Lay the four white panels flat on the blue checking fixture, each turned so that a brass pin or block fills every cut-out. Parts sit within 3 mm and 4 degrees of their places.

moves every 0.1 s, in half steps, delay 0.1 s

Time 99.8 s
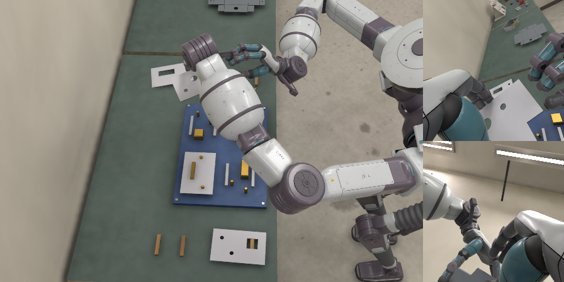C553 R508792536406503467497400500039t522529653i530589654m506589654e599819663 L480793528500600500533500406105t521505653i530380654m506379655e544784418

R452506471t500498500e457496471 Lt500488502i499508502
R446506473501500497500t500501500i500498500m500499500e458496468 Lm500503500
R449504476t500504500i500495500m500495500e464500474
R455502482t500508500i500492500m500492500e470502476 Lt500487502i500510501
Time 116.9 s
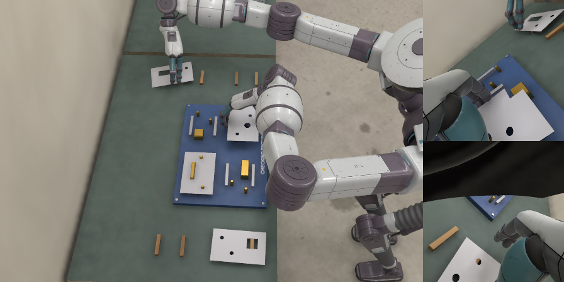C553 R451861611490599497511498401119t521486652i530630654m505630655e557814619 L516859537499600491600500492105t522504653i529378654m506378655e541786425

L497510502
L498512504
L499512503
L498512501
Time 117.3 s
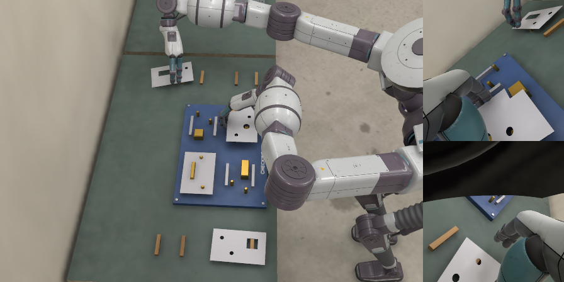C553 R451861610490599497511498401119t521486652i530630654m505630655e557814619 L515861538499599490600500491105t522504653i529378654m506378655e541788426

L498510501
L500510500t499494501i501505501
L500510500
L500510500
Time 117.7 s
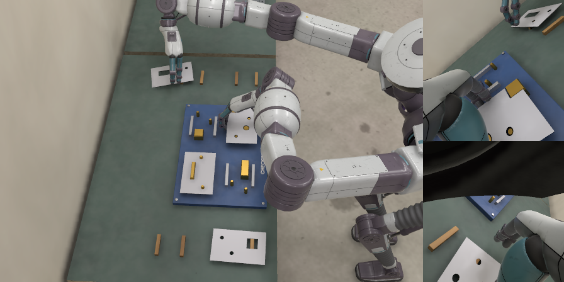C553 R451861610490599497511498401119t521486652i530630654m505630655e557814619 L515864538499599490600500491105t521504653i530378654m506378655e540789426

L500508500
L500508500t500492501i499505501
L500506500
L500504500
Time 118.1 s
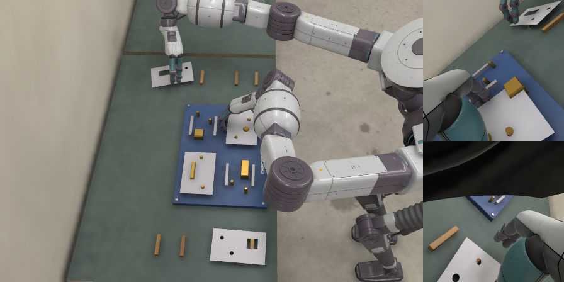C553 R451861610490599497511498401119t521486652i530630654m505630655e557814619 L515865538499599490600500491105t521504653i530378654m506378654e540790426

hold
hold
R500500500499500503500 L500502500499500498500t500496501i500504501
R500500500501500504500 L500502500497500499500t500499500i500501500
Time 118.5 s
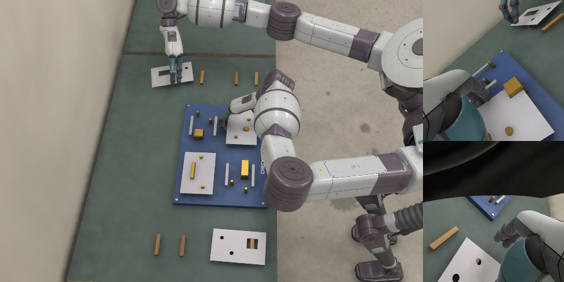C553 R451861610490599497511498401119t521486652i530630654m505630655e557814619 L515866538499599490600501491105t521504653i530378654m506378654e540791426

R501500502501500509500 L500496500t500501500i500499500m500499500
R501498502502500513500 L499490498
R503498501502500518500e541508562 L498482497502498499500t500501500i500499500m500498500e507486496
R504498499500500519500 L498474494502494499500i500499500
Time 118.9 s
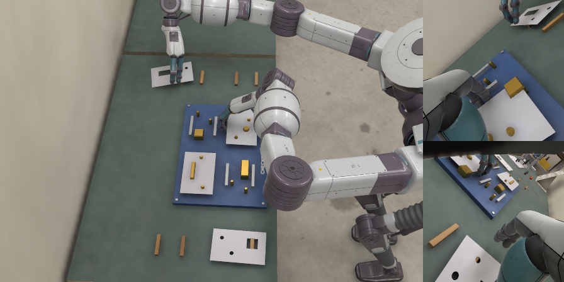C553 R451861610481598499511501401119t521486652i530630654m505630655e563816629 L515864537499599489600500492109t521506653i530376654m506377654e540789426

R506498501502500521500 L500460481500488500500t500503500i500497500m500496500
R506498501502500521500 L499452465500478500500t500507499i500494500m500493500
R504498499500500519500 L494448439500468500500t501507499m500494500e518468469
R502496499499500517500 L492450415499458498500m500497500e524466456
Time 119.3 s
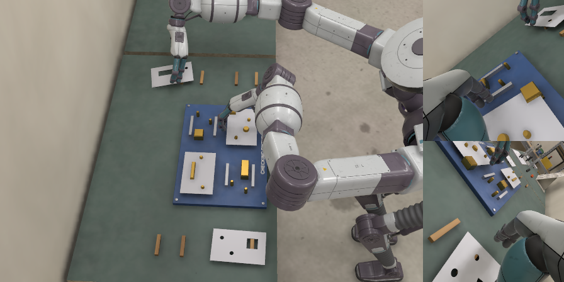C553 R452860611467595501510505401119t521486652i530630654m505630655e571819640 L515855530500600490600500507119t521512652i530370653m506370655e543784422

R502498499500500512500 L490460390497452499500e526478442
R502500499500500507500 L488472376497448499500e530486433
L488484369497448499500e533494426
L489490366497450499500e536500424
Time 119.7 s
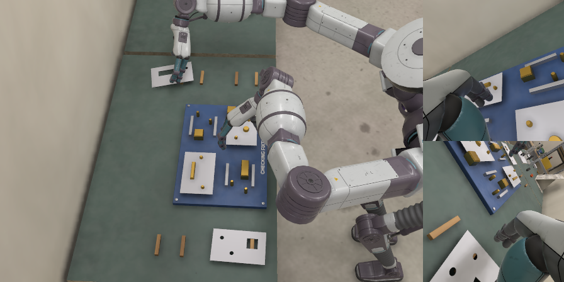C553 R452860610462592502510506401119t521486652i530630654m505630655e574820643 L513848509503600491593500537119t522514652i530370653m506370655e547781412

L488494365497452499500e543492424
L488496365497452499500e551474428
R500498500 L488498365497452499500e550482431
L488500365497452499500e548502430
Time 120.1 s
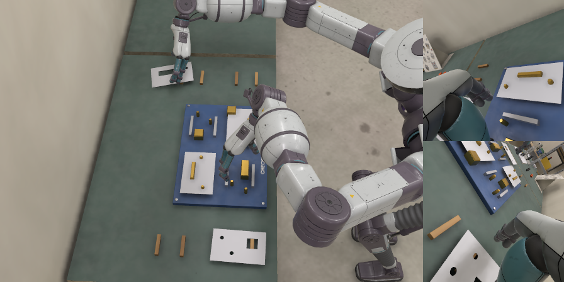C553 R452860610462592501510505401119t521486652i530630654m505630655e574820643 L510847481506600493574500567119t522514652i530370653m506370655e556779395

L489508363497452499500e546516432
L487512363497452499500e545522434
L488516365497452499500e544524440
L490524368497452499500e542530444
